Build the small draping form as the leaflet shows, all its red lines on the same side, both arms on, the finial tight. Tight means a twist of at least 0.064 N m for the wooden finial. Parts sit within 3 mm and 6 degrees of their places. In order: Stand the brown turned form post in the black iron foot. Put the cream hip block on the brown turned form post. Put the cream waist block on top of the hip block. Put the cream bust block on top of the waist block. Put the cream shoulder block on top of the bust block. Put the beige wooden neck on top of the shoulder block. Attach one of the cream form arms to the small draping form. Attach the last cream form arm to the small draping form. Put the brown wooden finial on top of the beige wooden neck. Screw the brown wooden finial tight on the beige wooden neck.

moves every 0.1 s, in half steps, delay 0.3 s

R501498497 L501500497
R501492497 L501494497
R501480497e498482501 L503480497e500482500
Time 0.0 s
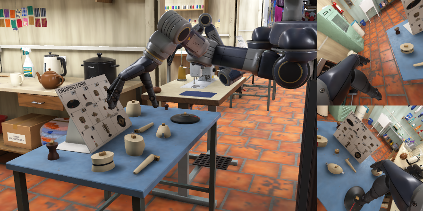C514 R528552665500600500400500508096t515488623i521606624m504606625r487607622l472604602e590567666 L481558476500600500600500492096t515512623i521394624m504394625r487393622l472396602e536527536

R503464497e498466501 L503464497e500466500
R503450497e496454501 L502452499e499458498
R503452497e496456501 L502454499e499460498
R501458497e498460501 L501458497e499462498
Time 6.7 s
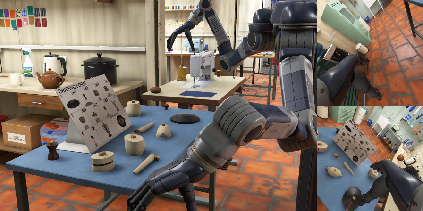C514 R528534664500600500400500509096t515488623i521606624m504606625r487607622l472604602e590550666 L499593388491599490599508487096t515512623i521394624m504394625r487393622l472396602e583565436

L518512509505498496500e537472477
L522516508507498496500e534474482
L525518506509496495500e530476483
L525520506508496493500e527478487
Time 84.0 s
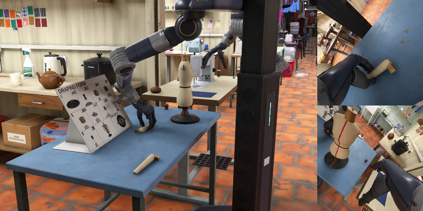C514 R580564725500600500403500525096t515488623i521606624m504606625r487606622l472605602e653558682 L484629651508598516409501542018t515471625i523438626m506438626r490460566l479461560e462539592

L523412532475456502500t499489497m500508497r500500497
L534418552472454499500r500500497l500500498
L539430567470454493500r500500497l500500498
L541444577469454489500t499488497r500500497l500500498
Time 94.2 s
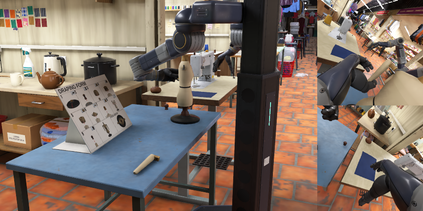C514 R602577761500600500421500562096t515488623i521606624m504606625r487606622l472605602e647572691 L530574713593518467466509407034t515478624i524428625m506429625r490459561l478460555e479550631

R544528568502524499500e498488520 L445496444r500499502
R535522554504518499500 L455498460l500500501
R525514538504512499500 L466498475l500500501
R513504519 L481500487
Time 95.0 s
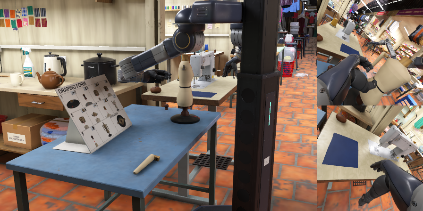C514 R617588785500600500442500581096t515488623i521606624m504606625r487606622l472605602e645569696 L511574698593518468466509406035t515478624i524428625m506428625r490460566l479461559e469550618

hold
R499494498 L501492497
R499480498e501480502 L501480496e501482504
R499462498e500462500 L499464496e504464505
R501452496e500454500 L499454496e504454505
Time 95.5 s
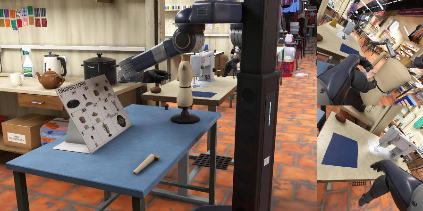C514 R617588785501600500442500581096t515488623i521606624m504606625r487606622l472605602e645569696 L512574698593518467465509407035t515478624i524428625m506428625r490460566l479461559e469550618

R501454496e498456501 L501454496e502456506
R499462498e499462503 L501462497e502462506
R499476498e499476503 L501478497e502476506
hold
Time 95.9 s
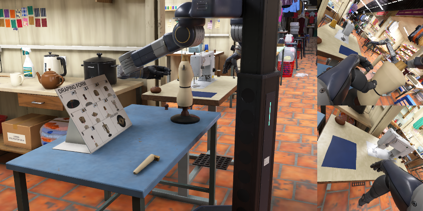C514 R617580785501600500442500581096t515488623i521606624m504606625r487606622l472605602e645560696 L512566698593518467465509407035t515478624i524428625m506428625r490460566l479461559e469541618

hold
hold
hold
hold
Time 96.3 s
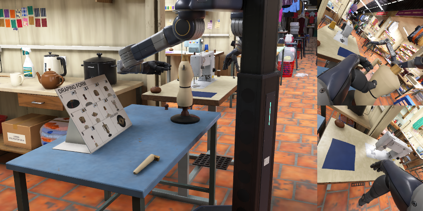C514 R617576785501600500442500581096t515488623i521606624m504606625r487606622l472605602e645558696 L512562698593518467465509407035t515478624i524428625m506428625r490460566l479461559e469538618

B497499505
B493497515
B488495526
R503498495 L503496495 B484493536
B479490546
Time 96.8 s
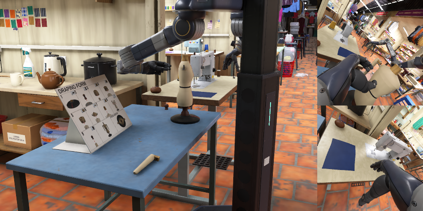C514 R616576785501600500441500581096t515488623i521606624m504606625r487606622l472605602e645558697 L511562697593518468466509406035t515478624i524428625m506428625r490460566l479461559e471538615

B475488554
B472487562
B470486568
B467484573
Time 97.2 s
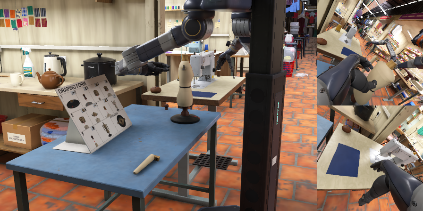C514 R602576785501600500432500573096t515488623i521606624m504606625r487606622l472605602e641558702 L509562685596518480478509403035t515478624i524428625m506428625r490460566l479461559e480538597

B465483576
B465483578
B465482579
B465482578
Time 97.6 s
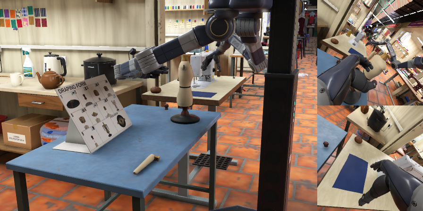C514 R579576781500600500418500557096t515488623i521606624m504606625r487606622l472605602e635558708 L509562664598518501499509400035t515478624i524428625m506428625r490460566l479461559e500538571

B466483576
B468485571
B470486566
B473487559
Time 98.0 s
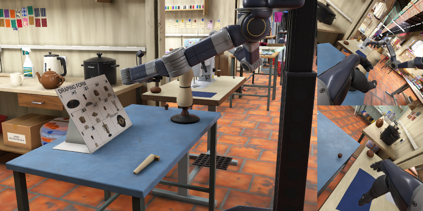C514 R555576771500600500407500536096t515488623i521606624m504606625r487606622l472605602e626558714 L515562641595518524523509403035t515478624i524428625m506428625r490460566l479461559e527538549

B477489552
B481491543
B485494533
B489496523
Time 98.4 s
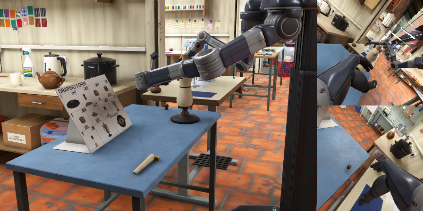C514 R537576759500600501401500517096t515488623i521606624m504606625r487606622l472605602e618557716 L523562624589518542541509409035t515478624i524428625m506428625r490460566l479461559e551538536

B494498512
hold
hold
hold
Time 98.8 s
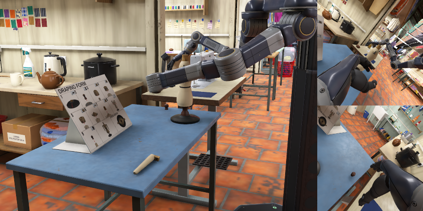C514 R530576752500600501400500508096t515488623i521606624m504606625r487606622l472605602e615557717 L528562616585518550549509413035t515478624i524428625m506428625r490460566l479461559e562538532

hold
hold
R497502497500498500500 L497498486497498505500t500505500i500495500m500495500
R488512496500496500500 L489500472494494513500t500506500i500494500m500494500
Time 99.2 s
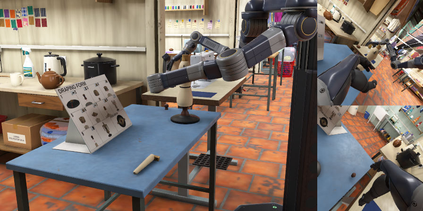C514 R529576752500600501400500508096t515488623i521606624m504606625r487606622l472605602e615558717 L528562616585518550549509413035t515478624i524428625m506428625r490460566l479461559e562538532

R475534494500494500500 L479512456487488519500
R468556492500492500500 L475526443485486524500
R463572491501490502500 L471534438484486527500
R463582491501488502500 L473536439481484525500
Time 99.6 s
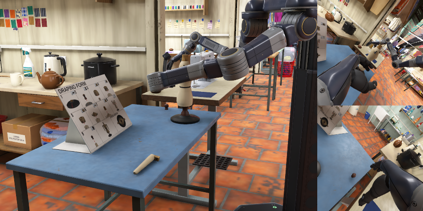C514 R527579752500600500400500506096t515488623i521606624m504606625r487606622l472605602e613558716 L526563612582525552551509415044t515482624i524423625m506424625r490460566l479461559e563536527

R463588491501486502500 L475536439479484526500
R464586493501488502500 L475538437477484527500
R470582493503488501500e471498495 L474538435477484527500
R479574494503490501500e474496498 L474536435477484525500
